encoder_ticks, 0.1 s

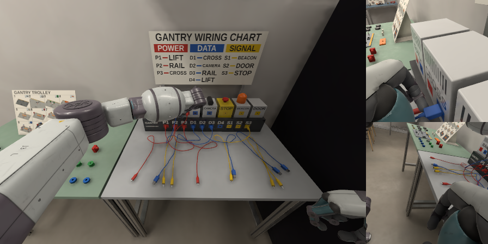R joints 88 114 -85 134 127 -55 -54, 302 -409 146, -23 13 -96, 50 87 0, 12, tips 24 36 133, 26 81 136, 8 54 93. L joints 105 16 -91 78 44 -106 154, 885 46 134, 45 -2 -89, -5 -100 0, 1, tips 20 -42 133, 27 -72 136, 9 -56 79. Torso joints 478. Base. Head 0 37. Camera 201 0 605, 80 0 -60, 0 -100 0
3053,3346,1083,3568,3491,1420,1430,12,24,36,133,26,81,136,8,54,93,3242,2229,1010,2930,2543,847,3805,1,20,-42,133,27,-72,136,9,-56,79,478,0,0,2048,2048,2470

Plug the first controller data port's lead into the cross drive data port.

3052,3341,1083,3564,3490,1419,1432,11,24,35,133,26,80,135,8,55,93,3242,2218,1012,2898,2541,862,3789,0,26,-59,124,31,-55,126,9,-56,79,479,0,0,2048,2046,2470
